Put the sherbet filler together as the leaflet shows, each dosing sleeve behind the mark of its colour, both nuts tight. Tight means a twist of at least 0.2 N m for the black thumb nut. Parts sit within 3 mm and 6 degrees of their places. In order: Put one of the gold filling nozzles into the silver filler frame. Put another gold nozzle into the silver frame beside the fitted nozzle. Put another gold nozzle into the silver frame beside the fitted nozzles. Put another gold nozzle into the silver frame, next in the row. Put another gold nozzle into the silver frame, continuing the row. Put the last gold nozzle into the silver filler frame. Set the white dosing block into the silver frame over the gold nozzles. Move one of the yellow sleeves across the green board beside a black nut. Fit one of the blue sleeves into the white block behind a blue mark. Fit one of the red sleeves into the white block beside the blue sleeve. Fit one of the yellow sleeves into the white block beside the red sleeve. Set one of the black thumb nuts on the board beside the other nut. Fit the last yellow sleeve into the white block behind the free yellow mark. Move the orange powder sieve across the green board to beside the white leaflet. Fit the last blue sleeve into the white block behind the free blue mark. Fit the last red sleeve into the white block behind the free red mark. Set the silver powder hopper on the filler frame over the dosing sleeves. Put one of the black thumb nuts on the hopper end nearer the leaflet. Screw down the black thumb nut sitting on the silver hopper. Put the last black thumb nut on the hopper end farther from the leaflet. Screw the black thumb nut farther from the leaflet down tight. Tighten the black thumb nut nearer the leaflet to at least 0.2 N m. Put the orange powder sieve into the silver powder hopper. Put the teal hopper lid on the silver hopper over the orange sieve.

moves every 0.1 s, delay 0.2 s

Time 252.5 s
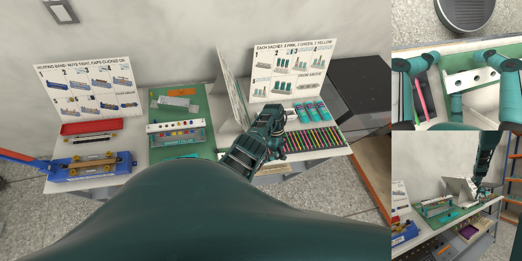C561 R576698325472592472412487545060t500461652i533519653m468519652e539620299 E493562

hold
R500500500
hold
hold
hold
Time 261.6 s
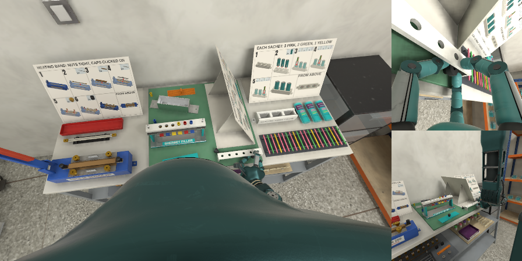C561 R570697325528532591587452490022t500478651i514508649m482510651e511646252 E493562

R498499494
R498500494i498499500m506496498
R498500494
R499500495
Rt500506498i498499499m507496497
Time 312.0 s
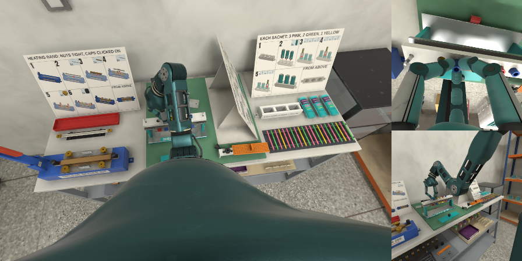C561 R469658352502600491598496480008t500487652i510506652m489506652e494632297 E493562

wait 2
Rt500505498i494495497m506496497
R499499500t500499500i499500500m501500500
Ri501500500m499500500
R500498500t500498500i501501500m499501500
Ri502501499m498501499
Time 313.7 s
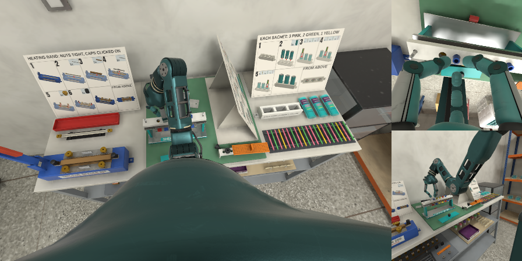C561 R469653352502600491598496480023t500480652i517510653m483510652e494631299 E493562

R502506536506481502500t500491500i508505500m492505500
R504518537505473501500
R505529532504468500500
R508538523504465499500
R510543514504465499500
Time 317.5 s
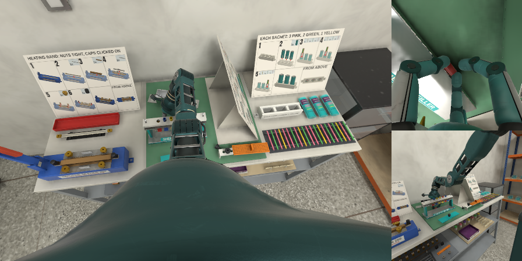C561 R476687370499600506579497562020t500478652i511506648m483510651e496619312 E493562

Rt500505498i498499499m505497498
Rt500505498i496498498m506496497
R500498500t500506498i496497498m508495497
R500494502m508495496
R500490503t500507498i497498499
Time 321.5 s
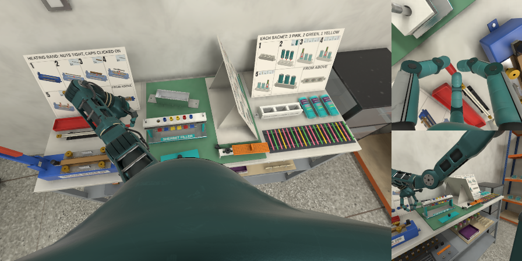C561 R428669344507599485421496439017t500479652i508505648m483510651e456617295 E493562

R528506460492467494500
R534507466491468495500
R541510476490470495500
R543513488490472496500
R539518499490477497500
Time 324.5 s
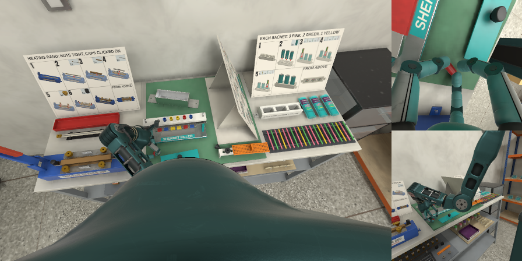C561 R458686323540590481504478402017t500479652i508505648m483510651e481642270 E493562

R500500500
hold
hold
hold
hold
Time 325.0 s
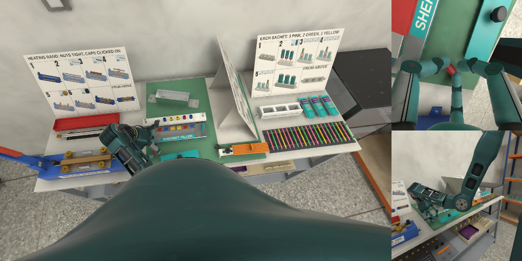C561 R458686323539590481504478403017t500479652i508505648m483510651e481642270 E493562

hold
hold
hold
R501500500t500507497m508495497
R501500499t500503499m504498499
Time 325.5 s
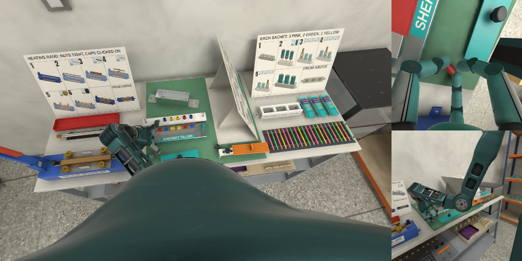C561 R458686323540590481504478403017t500479652i508505648m483510651e481642270 E493562

R501500499t500499500m501500500
R501499499i501501500m499500500
R502499499t500499500i502501500m498501500
R502499499t500499499i503502500
R502499499t500497500i504502501m497502500
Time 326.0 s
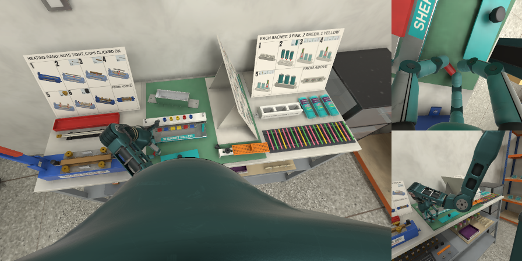C561 R458686322540590481504478403019t500477652i508505647m482510651e481642270 E493562

Rt500494500i511506503m494503500
R500498500i512507504m495503501
R500494500t500497501i511506504m496502501
R500490500i507504503m498501501
R500487499i504502501
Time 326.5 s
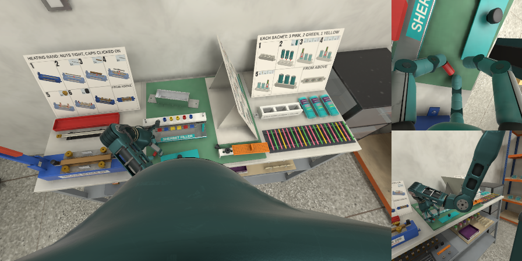C561 R459685322540590481504478403036t500471652i519511650m477514652e482642269 E493562

R500486498m499501500
R499489498i502501500
hold
hold
hold
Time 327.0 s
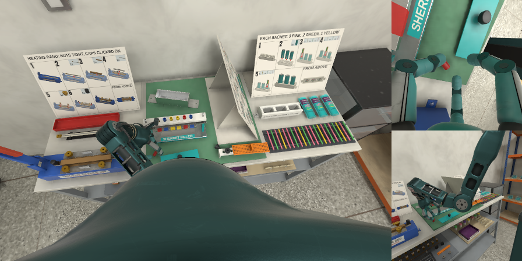C561 R459679321539590482504478402041t500471653i525514652m475514652e481642270 E493562

R500500498505501501500
R498500496511502502500t500503500i498499500m502499500
R496501494518502502500t500506500i496498500m504498500
R496502493523503503500
R496503493526504503500t500505500i496498500m504498500
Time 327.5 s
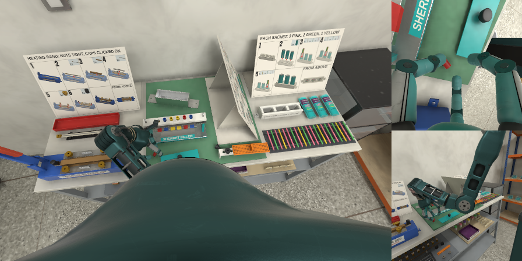C561 R458679320538592490502488401040t500472653i525514652m475514652e483643267 E493562

R496504493526504504500t500502499i498499499m501499499
R496504494526504504500t500505498i494497498m506497498
R497504494526503504500t500501500i499500500m501500500
R497504494526503504500t500504499i496498499m504498499
R498504494526503504500t500505498i494496497m506496497
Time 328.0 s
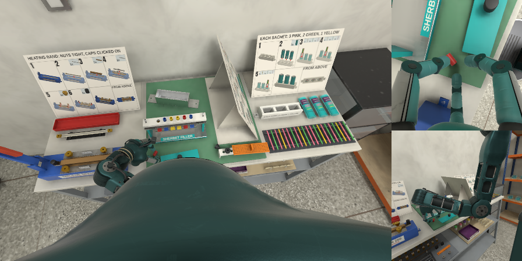C561 R456681318532590530495533406026t500479652i519511651m481511651e492646254 E493562

R498504495526503504500t500498501i501500501m500500501
R498504496526503504500
R498503496524502504500t500495502
R498503496521502504500
R499503497516502503500
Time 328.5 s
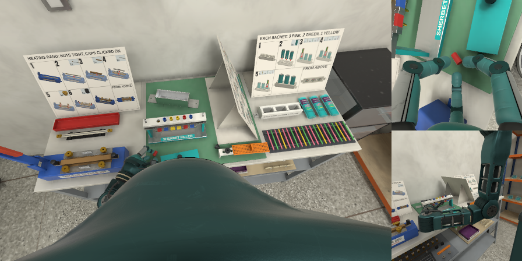C561 R454682317528569567487571431025t500479652i518510652m482510652e499647250 E493562

R499502498511501503500
hold
R500500500502500500500
hold
hold
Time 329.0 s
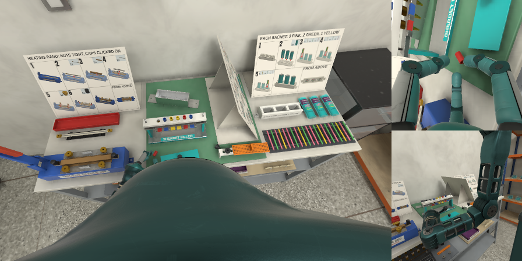C561 R454682316526555579482584448027t500478653i519511652m481511652e498647250 E493562

R500502503
R501505507500501500500
R503506509
R503505509
R503505508
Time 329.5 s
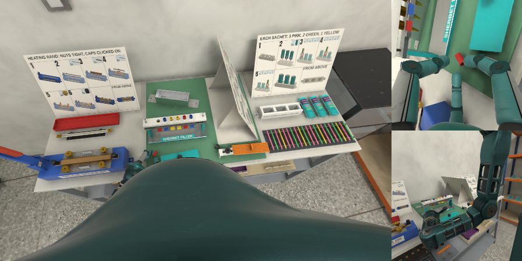C561 R454684318527554580482584449027t500478653i519511652m481511652e497647250 E493562

R503504508
R503504507
R503504506
R501504504
R501504501t500502500i499499500m501499500
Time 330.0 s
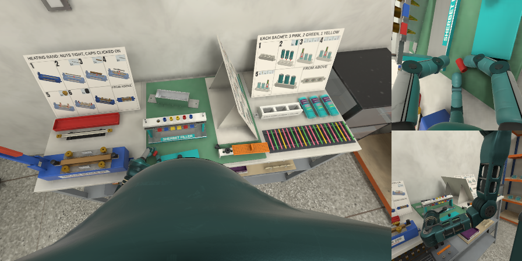C561 R456686322528554579482584449027t500478653i519511652m481511652e497647251 E493562

Rt500504498i496498498m504498498
R500504500t500508497i491495496m509495496
R500504500499500500500t500511495i487492493m513492493
Rt500508497i490494495m510494495
Rt500494503i505503503m495503503
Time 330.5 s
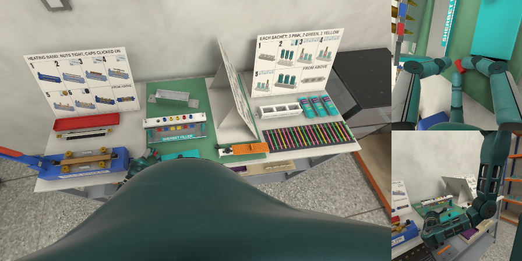C561 R456687322528554580482584449016t500483650i514508650m486508650e496647251 E493562

Rt500494504
Rt500498504
R500502500t500503501
Rt500505500
Rt500506500
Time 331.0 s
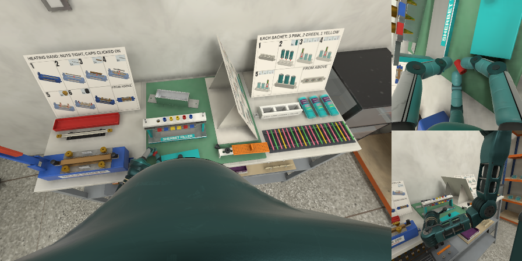C561 R456687322527554579482584449016t500484653i514508651m486508651e496647251 E493562

Rt500505500
Rt500505500
Rt500505500
Rt500502500i502501501m498501501
Rt500503498i498499499m503498499
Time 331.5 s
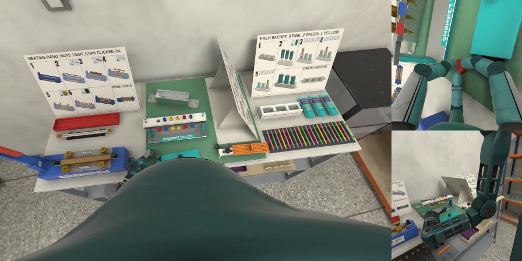C561 R456687322528554579482584449011t500491653i515508651m486508651e496647251 E493562

Rt500507495i492495496m509495496
Rt500511492i486492492m514492492
Rt500509494
Rt500508496i487492493
hold
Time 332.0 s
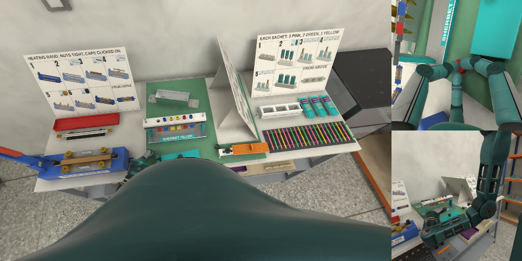C561 R456687322528554579482584449005t500496650i513507650m488507650e496647251 E493562

hold
R499500496
R498498493
R498494494
R499490497t500504498i488493493m512494494
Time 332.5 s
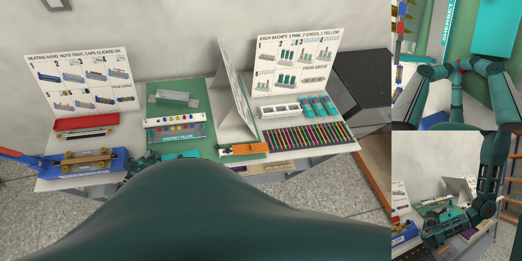C561 R456687322528554579482584449002t500498650i512507650m489506650e496647251 E493562

R500488499t500506496
R501488500
R500489501
R500489501500501501500
R500486502497502504500
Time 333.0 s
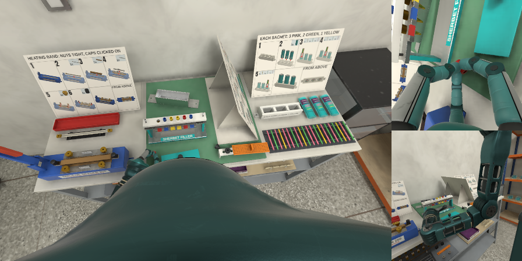C561 R455682320528555579482584448001t500499649i512507650m489506650e498647250 E493562

R501483502493503507500
R502485503488505512500
R503490504484508516500
R503494505482509519500i489494494
R503496505481509519500
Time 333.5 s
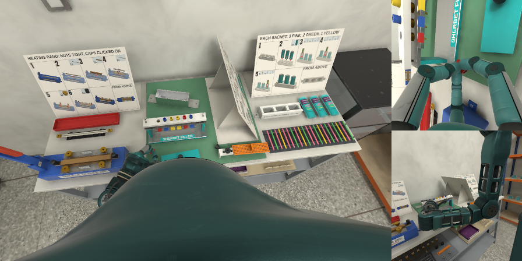C561 R456675321524567570469573440001t500499649i511507650m489506650e499647250 E493562

R503497505481508519500
R503498505481508519500
R504499505481508520500
R504500505481509520500
R504500506481509519500
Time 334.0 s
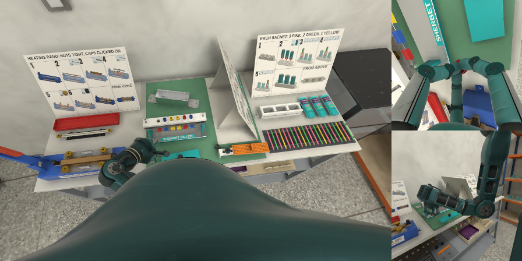C561 R457674323505592539440534428001t500499649i511507650m489506650e497647252 E493562

R504501506481508519500
R505501505481508519500
R505502504480508519500
R505502505480508519500
R505504505481507519500
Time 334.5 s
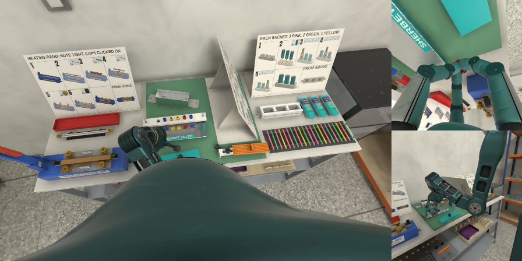C561 R458675325475597508426486435001t500499649i511506650m489506650e494646259 E493562

R504508505483507516500
R503513505485506513500
R502516503490504508500
R501516501
R500511500499500500500
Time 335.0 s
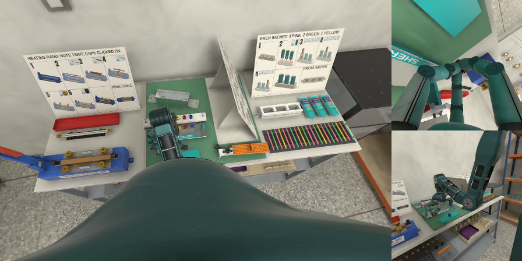C561 R459679326449584484428447454001t500499649i511506650m489506650e495644268 E493562

hold
R500500500
hold
Rt500505497
R500501499499502501500
R500500500500500500500
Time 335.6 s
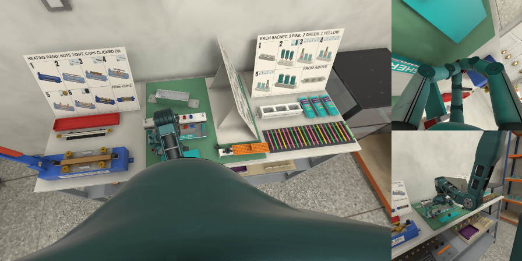C561 R460682326448583482429446456001t500499649i511507650m489506650e496644269 E493562

hold
hold
hold
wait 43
R500501499500501501500
R500502499499503501500
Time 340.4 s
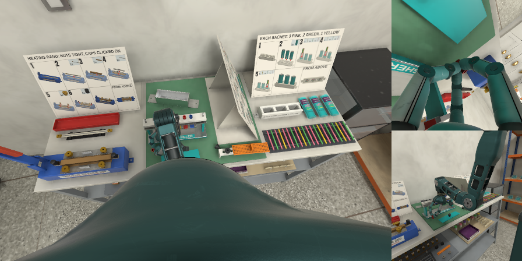C561 R460682327448583482429446456001t500499649i511507650m489506650e496644269 E493562

R500503498498506502500
R500504497497508503500
R501506497497509504500
R501506497497509504500
R501506497497509504500
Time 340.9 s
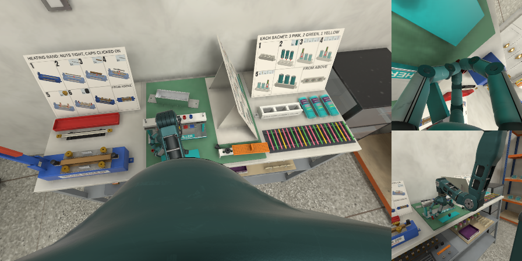C561 R459684326443581485427442464001t500499649i511507650m489506650e496645267 E493562

R500505498498507503500
R500504499499504502500
R500503500
R500503500
R500503500
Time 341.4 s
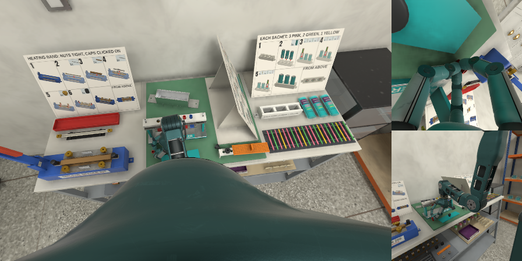C561 R460686325438577489427437475001t500499649i511507650m489506650e498645265 E493562

R500503500
hold
hold
R500500500
hold
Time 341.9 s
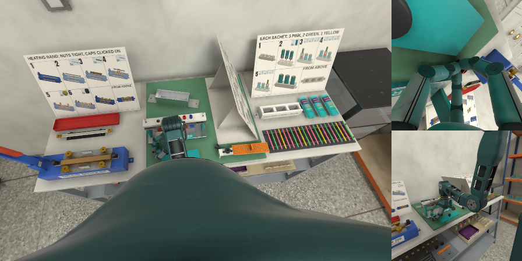C561 R459687325437577489427437474001t500499649i511507650m489506650e498645264 E493562

hold
hold
hold
hold
hold
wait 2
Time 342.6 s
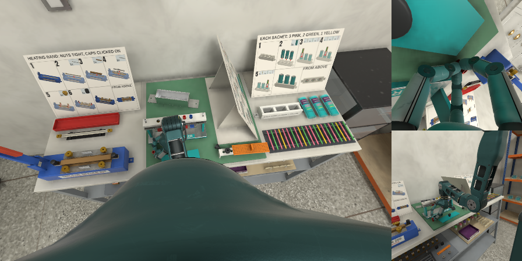C561 R460687325438577489427437474001t500499649i511507650m489506650e498645264 E493562

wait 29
Rt500489504i499500503m500500503
hold
Rt500486503i503502503m496502503
Rt500491501i504502501m496502501
R500499500t500491502i503502500m497502500
Rt500491502i502501499m499501499
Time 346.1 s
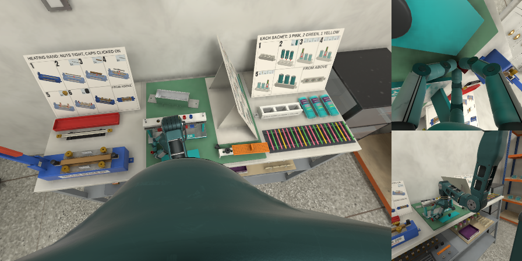C561 R460687325437577489427437474009t500490651i512507653m488507653e498645264 E493562

Rt500491503
Rt500491503
Rt500491503
R501500501t500490504
R501499501t500489504m499501500
R502498501t500489504i501500500
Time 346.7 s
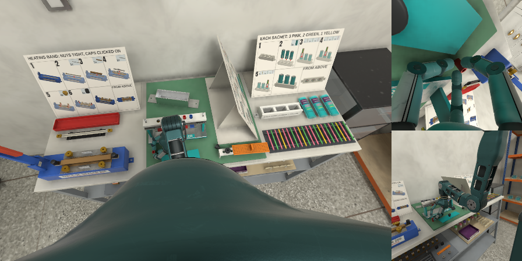C561 R459687325437577489427437474015t500486651i515508652m486508652e498645265 E493562

R504497501t500489504
R506493501
R506490501
R506487501
R505488501t500504499
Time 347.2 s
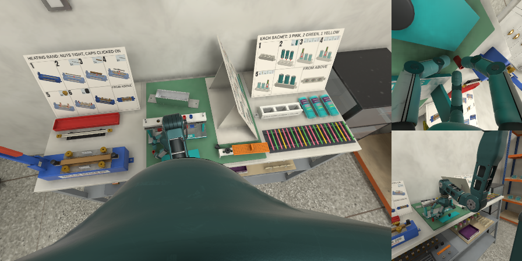C561 R461684325438577489427437475023t500476654i515509652m485509652e498645265 E493562

R503493500t500507498
Rt500507498
Rt500505498
Rt500502499
R499499500501499499500
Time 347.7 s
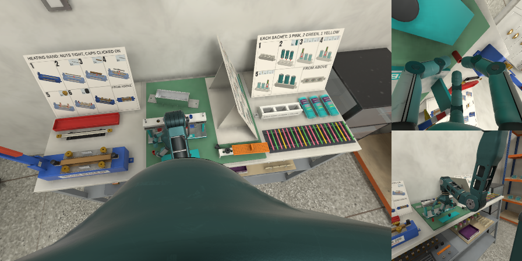C561 R463680325438577489427437474020t500481653i515509652m485509652e498645266 E493562

R498497500503496496500
R497496499506492492500t500496500i504502500m496502500
R495494498508487488500t500495500i505503500m495503500
R493492497510484484500
R492491497511483482500
R491491497511483482500
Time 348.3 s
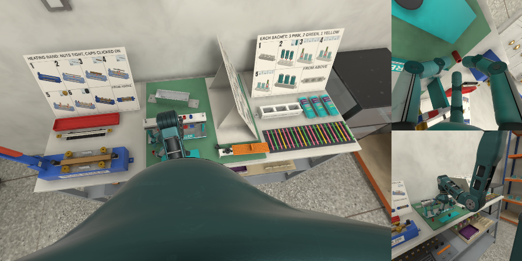C561 R462679325445583489424445465022t500480652i517510652m483510652e497645266 E493562

R491491498509483482500
R491491498508483481500
R492494499507484482500
R492499501506486485500
R494505501505489488500
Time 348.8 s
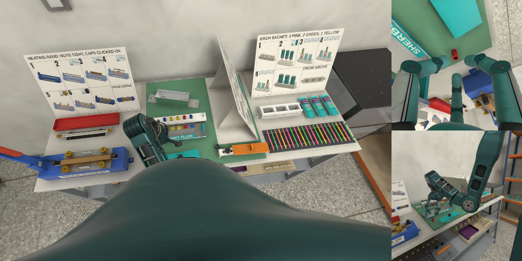C561 R458675324480598494429481433030t500477653i520512652m480512652e490644266 E493562

R496511501504492491500
R499514500
R500514500
R500508500
R499503500500500500500
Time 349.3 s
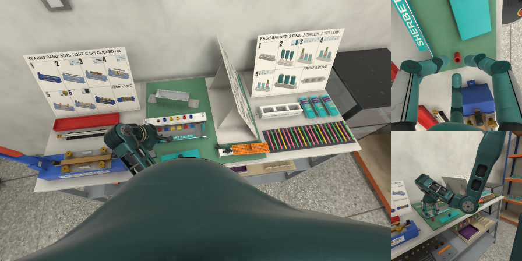C561 R456677324500600500440500420030t500477652i520512652m480512652e487644265 E493562

hold
R500500500
R500501500
R499506500
R497511500500501500500
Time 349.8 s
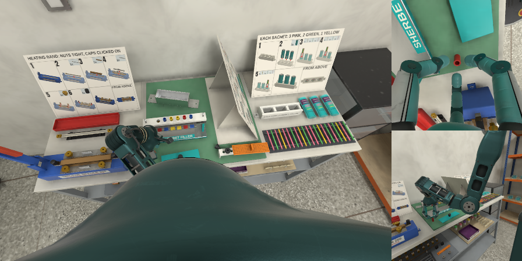C561 R456680324500600500440500420030t500477652i520512652m480512652e488644264 E493562

R498513500
R499511500
hold
hold
R500500500t500501500i499499500m501499500
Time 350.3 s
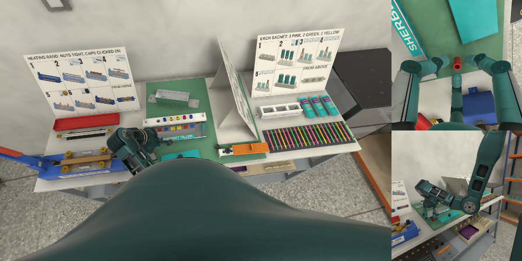C561 R456685324500600500439500421030t500477652i520512652m480512652e488645264 E493562

Rt500505500i496498500m504497500
hold
Rt500505500i496497500m504497500
Rt500505500i496497500m505497500
Rt500505500i496497500
Rt500505500i495497500m505497500
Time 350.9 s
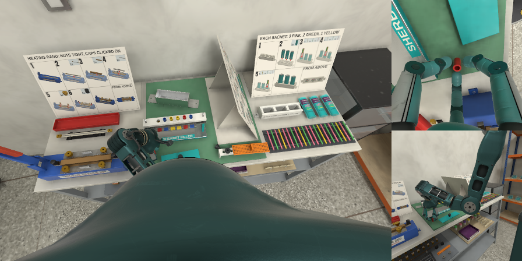C561 R455685324500600500439500421021t500482653i517510653m483510653e488645264 E493562

Rt500505500i495497500m505497500
Rt500505500i495497500m505497500
Rt500503498i496498497m504498497
Rt500507496i491495494m509495494
Rt500511493i486492490m514492490
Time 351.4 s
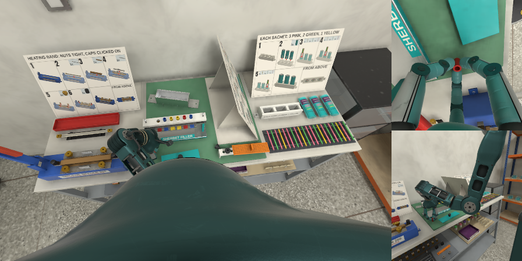C561 R455685324500600500439500421010t500487653i512507654m488507654e488645264 E493562

hold
Rt500509495i488493493m512493493
Rt500504498i495497497m505497497
Rt500499500i501500500m499500500
Rt500499500i501501500m499501500
Rt500498500i502501500m498501500
Rt500498500i502501500m498501500
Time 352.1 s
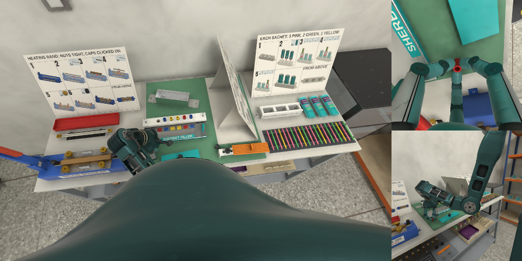C561 R455685324500600500439500421011t500487652i513507652m488507652e488645264 E493562

Rt500496500i503502500m497502500
Rt500495500i503502500m497502500
hold
hold
hold
hold
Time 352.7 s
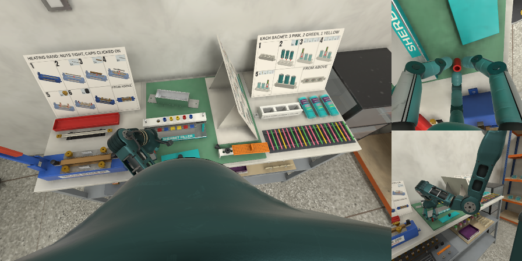C561 R455685324500600500439500421021t500481652i516509652m484509652e488645264 E493562

R499501501t500501500m501500500
R499502501t500505500i496498500m504498500
hold
Rt500505500m504498500
Rt500505500i496498500m504498500
Ri496498500m504498500
Rt500501500i499500500m501500500
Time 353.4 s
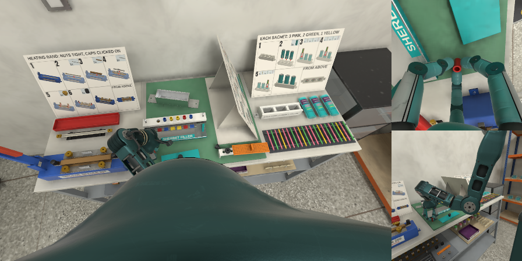C561 R455686324500600500439500421013t500486652i514508652m487507652e488645264 E493562

Rt500504498i494497497m506497497
Rt500508495i489494493m511494493
Rt500511494i486492491m514492491
hold
Ri488493493
